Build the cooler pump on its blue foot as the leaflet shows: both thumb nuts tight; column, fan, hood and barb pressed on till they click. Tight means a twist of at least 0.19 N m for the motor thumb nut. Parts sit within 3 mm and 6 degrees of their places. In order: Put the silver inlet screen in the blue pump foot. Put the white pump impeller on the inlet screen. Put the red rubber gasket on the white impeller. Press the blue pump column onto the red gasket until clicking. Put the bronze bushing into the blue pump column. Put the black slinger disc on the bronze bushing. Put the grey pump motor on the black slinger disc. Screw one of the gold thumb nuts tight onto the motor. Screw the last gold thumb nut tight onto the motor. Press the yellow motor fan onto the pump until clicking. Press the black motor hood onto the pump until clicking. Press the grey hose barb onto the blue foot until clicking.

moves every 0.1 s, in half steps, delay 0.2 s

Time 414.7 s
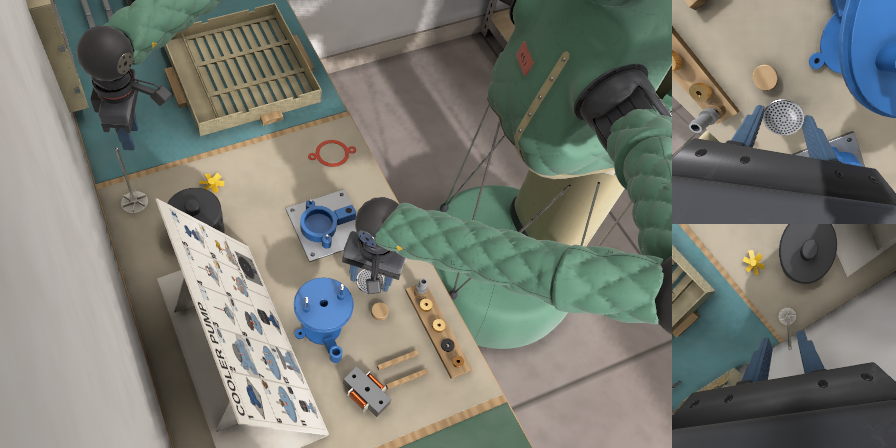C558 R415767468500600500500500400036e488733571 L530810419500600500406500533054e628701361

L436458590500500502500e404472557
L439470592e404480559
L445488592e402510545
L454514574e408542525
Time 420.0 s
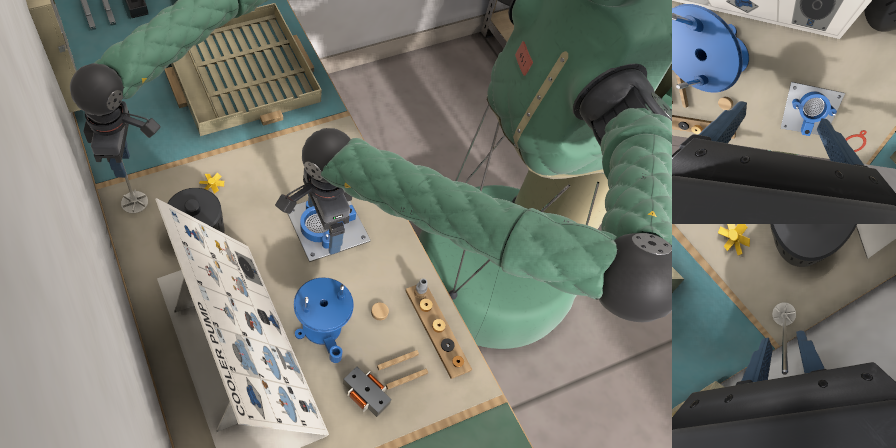C558 R407788468500600500500500400036e487744567 L507783430499600500471500596099e612702366

L506470426498582500500e526510486
L508484422500580500500e526508486
L510492418500578500500e522520484
L510504416498580500500e518514488
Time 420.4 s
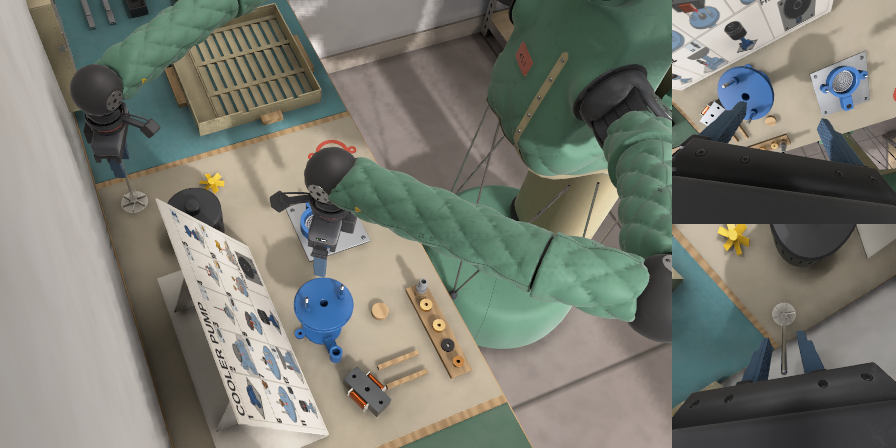C558 R407788468500600500500500400036e487744567 L508776414500600500531500595099e622705361

L506510416498580500500e514516488
L506510426498572500500e508526486
L504508438498560500500
L504502456498544500500e496508498
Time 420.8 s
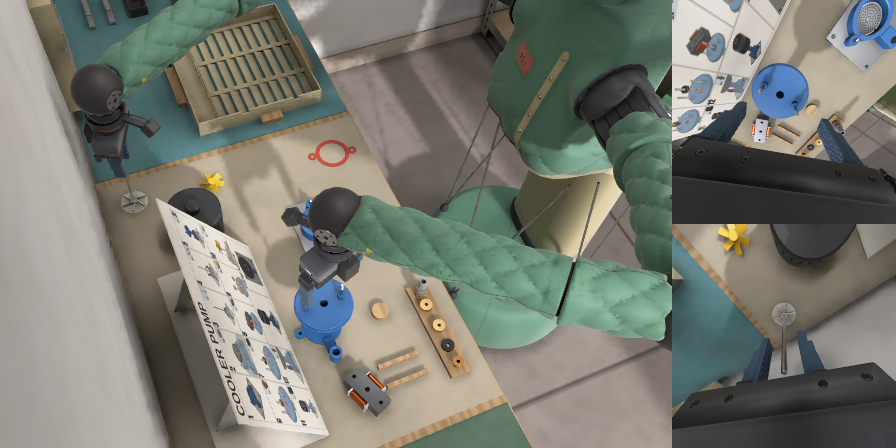C558 R407788468500600500500500400036e487744567 L510777396500600500578500563099e630708357

L504500474500528500500e492490506
L502496490500512500500e486488508
hold
hold
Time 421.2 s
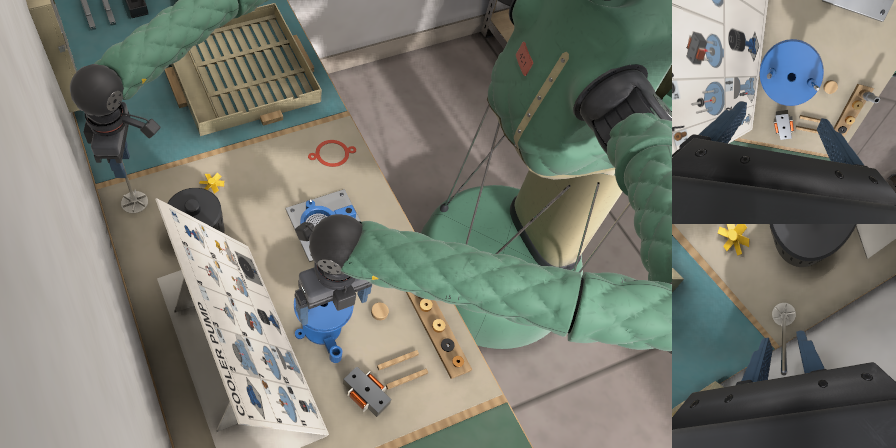C558 R407788468500600500500500400036e487744567 L511779387500600500592500538099e634710356

hold
R502496502500500500464
hold
hold
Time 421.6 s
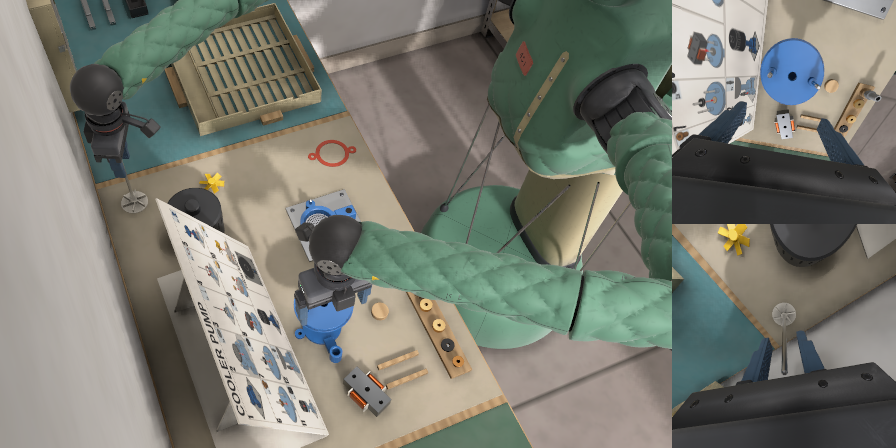C558 R407789468500600500500500400036e487744567 L510779387500600500592500538099e634709356

L502496504
hold
hold
hold
